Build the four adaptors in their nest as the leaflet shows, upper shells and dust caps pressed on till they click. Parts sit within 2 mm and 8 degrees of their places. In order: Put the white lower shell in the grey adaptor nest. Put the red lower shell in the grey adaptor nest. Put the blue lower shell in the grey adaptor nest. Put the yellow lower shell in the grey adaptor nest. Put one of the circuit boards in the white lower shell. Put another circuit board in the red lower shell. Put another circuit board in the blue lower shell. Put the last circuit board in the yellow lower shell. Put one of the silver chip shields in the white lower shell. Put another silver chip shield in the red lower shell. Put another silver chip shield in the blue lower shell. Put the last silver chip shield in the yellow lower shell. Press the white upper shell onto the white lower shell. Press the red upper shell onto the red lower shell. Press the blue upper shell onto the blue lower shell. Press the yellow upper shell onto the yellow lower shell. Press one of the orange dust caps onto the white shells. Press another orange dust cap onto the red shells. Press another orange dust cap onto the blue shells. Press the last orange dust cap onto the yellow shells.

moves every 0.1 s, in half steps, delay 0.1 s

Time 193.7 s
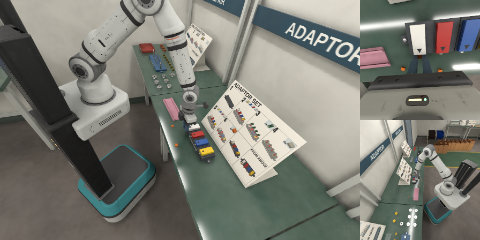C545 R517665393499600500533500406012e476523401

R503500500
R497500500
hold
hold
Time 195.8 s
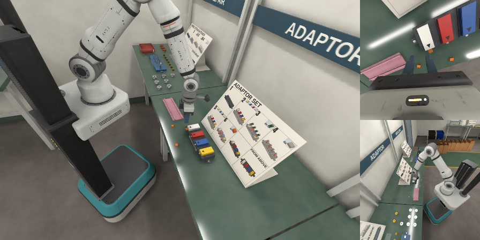C545 R516656404499600500494500400029e470516408

R501498602500602500500
R501502600502602499500
R501506600502602499500
R500510601503604500500
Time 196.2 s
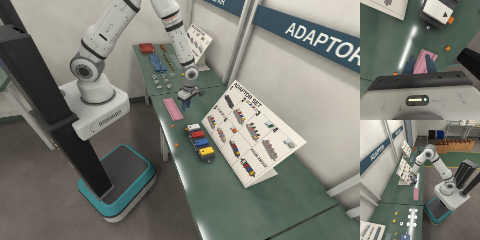C545 R516655426500600500428500430029e469516421

R500514601501604502500
R500516601500602500500
R499522597502598499500
R501528590502594499500
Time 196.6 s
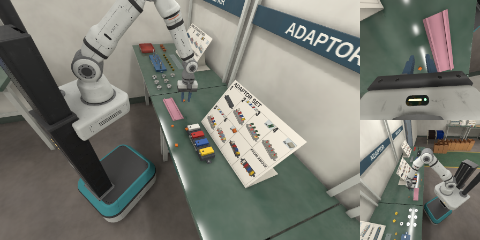C545 R516658448500600500400500498029e470519434

R502536576502580499500
R500540560500562500500
R499538540500540500500
R500532518502520499500
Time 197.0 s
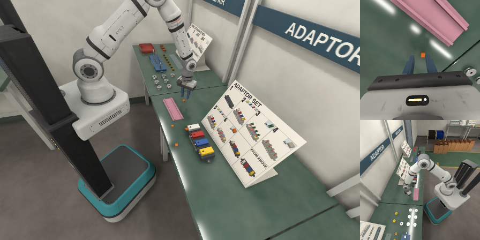C545 R516666465500600500417500556029e474528446

R499522506502508499500
R498514501
hold
hold
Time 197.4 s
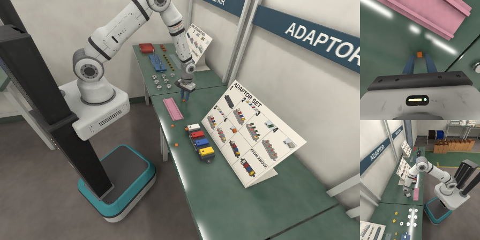C545 R516670467501600500421500561029e475530447

hold
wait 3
R499504498
R499510498501500502495
R499512498
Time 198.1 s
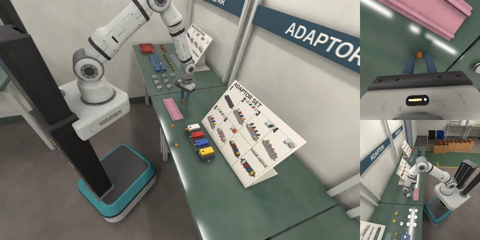C545 R516670467501600500421500561029e476530447

R500508500500500500500
hold
hold
hold
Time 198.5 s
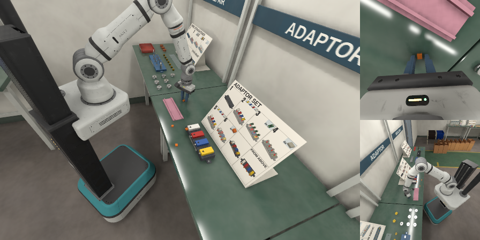C545 R516672467500600501421500561024e476531448

R500500500500500500496
hold
R500500500500500500480
hold
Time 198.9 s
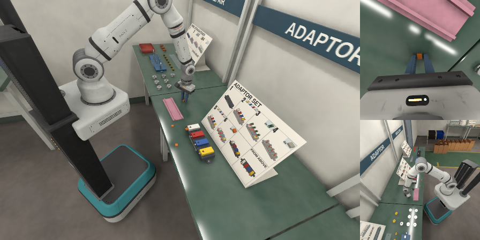C545 R516672467500600501420500561020e476531448

hold
hold
hold
hold
R500486497500498500500
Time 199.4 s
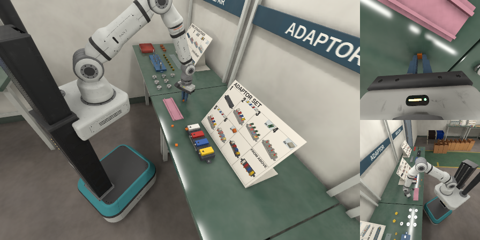C545 R516672467500600501421500561012e477531448

R500470490500492500500
R500458469500474500500
R502454442500450500500
R504456414500428500500
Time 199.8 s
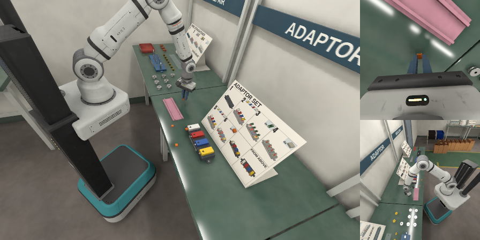C545 R516666462500600501413500549012e474527445

R505462392500410500500
R505472383500402500500
R505480380498398501500
R503486381497398500500
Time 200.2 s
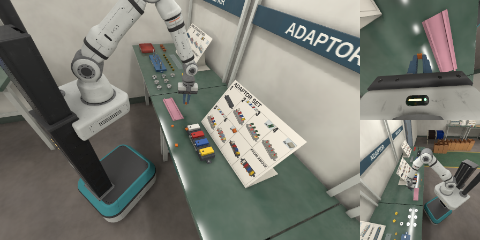C545 R517659440500600502401500487012e472520431

R502488382497398500500
R503492381500398500500
R505496380500398500500
R505502380498398501500
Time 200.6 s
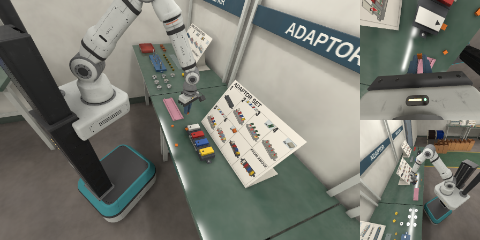C545 R518657414500600501436501423012e471517416

R505506383497398500500
R504510391497406500500
R502514401499416498500
R501522422500432500500
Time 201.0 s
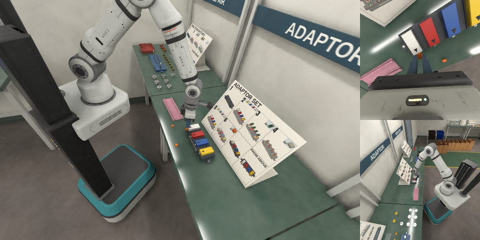C545 R518658390499600500500500400012e472519401

R502528442498450501500
R501528466497470500500
R500524484499486498500
R499516496500494500500
